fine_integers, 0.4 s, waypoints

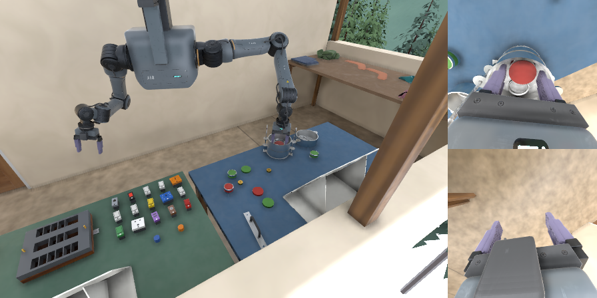R 249 -427 150, 17 -18 -97, -1 -98 18, 94. L 200 599 94, 0 0 -100, -31 -95 0, 64. Base. Camera 1213 240 835, -80 3 -60, 6 100 -3
24885,-42684,14977,29522,38,2566,9400,19976,59881,9401,-31015,4924,1,6387,0,0,0

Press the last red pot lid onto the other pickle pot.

24886,-42683,14981,29522,38,2566,9400,19970,59884,10402,-31012,4923,13,5874,11,-1,1
